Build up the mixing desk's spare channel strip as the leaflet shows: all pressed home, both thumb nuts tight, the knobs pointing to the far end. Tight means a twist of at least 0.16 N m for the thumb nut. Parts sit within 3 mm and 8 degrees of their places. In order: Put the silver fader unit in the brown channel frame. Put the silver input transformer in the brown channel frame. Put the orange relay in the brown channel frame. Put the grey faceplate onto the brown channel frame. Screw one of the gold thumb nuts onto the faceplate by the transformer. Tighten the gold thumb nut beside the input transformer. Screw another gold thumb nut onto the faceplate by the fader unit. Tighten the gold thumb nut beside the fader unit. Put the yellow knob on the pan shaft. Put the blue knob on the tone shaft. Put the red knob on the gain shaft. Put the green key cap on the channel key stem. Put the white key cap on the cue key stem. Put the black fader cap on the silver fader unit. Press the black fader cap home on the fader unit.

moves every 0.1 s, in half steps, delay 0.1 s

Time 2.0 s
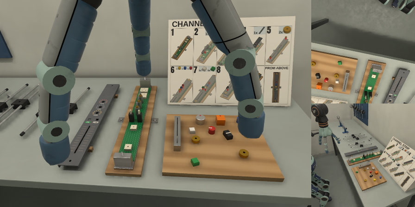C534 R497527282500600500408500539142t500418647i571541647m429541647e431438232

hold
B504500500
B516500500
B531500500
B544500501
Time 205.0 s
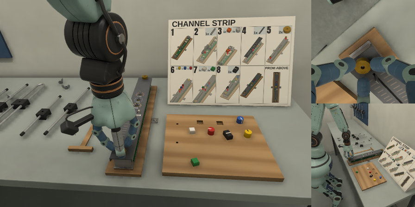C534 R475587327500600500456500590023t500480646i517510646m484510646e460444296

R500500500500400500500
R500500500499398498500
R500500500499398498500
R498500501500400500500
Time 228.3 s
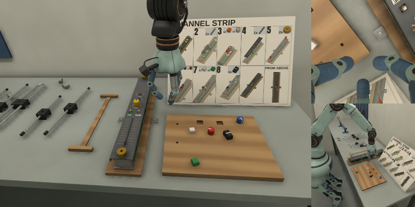C534 R507583373500600500476500597030t500478647i520512646m480511647e475461318

R537504493500536500500
R537504493500536500500
R537502493500538500500
R537502493500538500500
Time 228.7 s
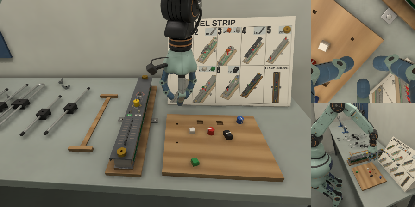C534 R515584371500600500505500600030t500478647i520512646m480511647e479463318

R538502495502536499500
R537502493500536500500
R537502493499538498500
R537504493499538498500
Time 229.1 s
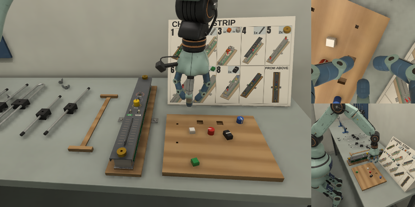C534 R523584370500600500532500595030t500478647i520512646m480511647e483465318

R539504492500538500500
R540502494500536500500
R538502495500536500500
R536500496500538500500
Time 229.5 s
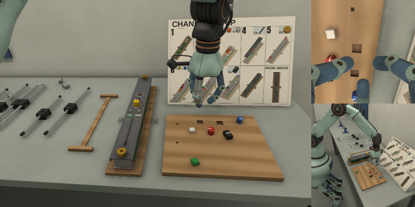C534 R532585369500600500557501582030t500478647i520512646m480511647e487468318

R538500495502538499500
R537502493499536498500
R536502494499538498500
R536502496500538500500
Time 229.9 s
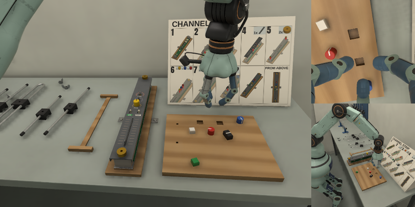C534 R540585367500600499578500562030t500478647i520512646m480511647e491470318

R538504495502538499500
R538504495500538500500
R538502495500536500500
R538506495500536500500
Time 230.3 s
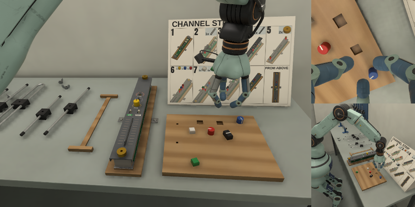C534 R548586366500600500592501538030t500478647i520512646m480511647e496474318

R539512492500538500500
R536520491500534500500
R533526493501528497500
R526526492501522497500
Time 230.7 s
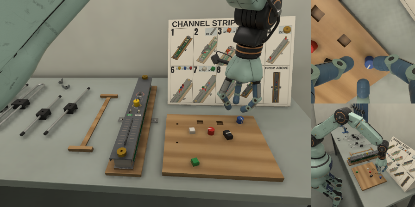C534 R556590365500600500599500514030t500478647i520512646m480511647e501479318

R519520496500516500500
R511512499500510500500
hold
hold
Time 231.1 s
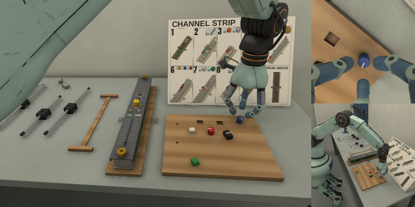C534 R559592364500600500600500505030t500478647i520512646m480511647e503482318

hold
R501504497500502500500
R503508496
R503514496500502500500
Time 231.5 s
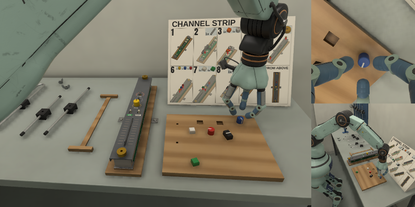C534 R559593364500600500600500505030t500478647i520512646m480511647e503482318

R502518499500504500500
R502520499
R503520501
R502516499
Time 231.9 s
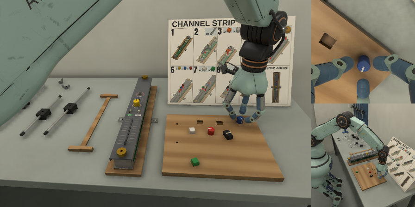C534 R559597364500600500600500503030t500478647i520512646m480511647e504484319

R500514500
R500510500
R500508500
hold
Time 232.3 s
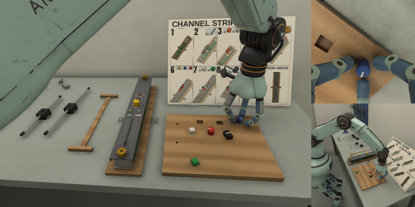C534 R559600364500600500600500503030t500478647i520512646m480511647e505486319

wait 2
R500498500t500506500i496498500m505497500
R498496501
Rt500506500i496498500m505497500
Rt500506500i496498500m505497500
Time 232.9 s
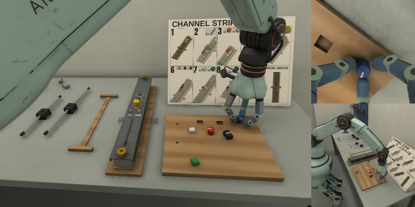C534 R559599364500600500600500503023t500482647i518510646m483510647e505486319

Rt500505500i496498500m505497500
Rt500501500i496497500m505497500
Rt500503498i496498498m505497497
Rt500507496i492495495m508495494
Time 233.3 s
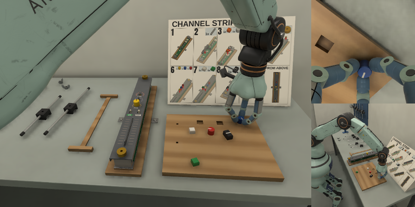C534 R559599364500600500600500503015t500485647i515509647m487507648e505485319

Rt500509495i490495494m510495493
Rt500508496i491495495
hold
Rm509495495
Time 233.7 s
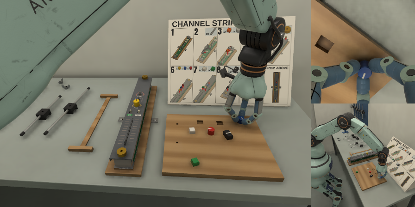C534 R559599364500600500600500503014t500487646i515509646m487507646e505485319

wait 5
R502492499t500512494i484491491m516491491
R502484499t500519489i476486484m524486484
R500480500t500520488i475486482m525486482
R497482499
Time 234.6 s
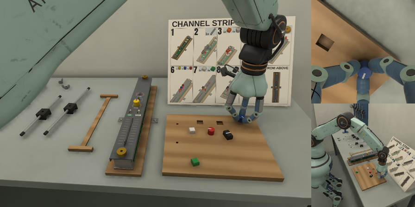C534 R559597364500600500600500503012t500488646i514508646m488507646e504484319

R494480501500492500500t500519489
R489478501500484500500
R479470503500474500500i476486483
R471466505500468500500
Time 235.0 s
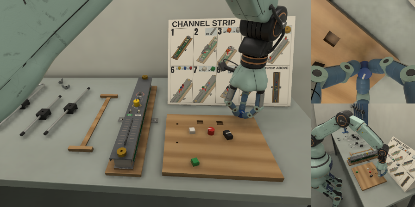C534 R557593364500600500599500511012t500488646i514508645m488507646e501480318

R467468507500466500500
R468478509498464501500
R466488510498464501500
R466496512500464500500
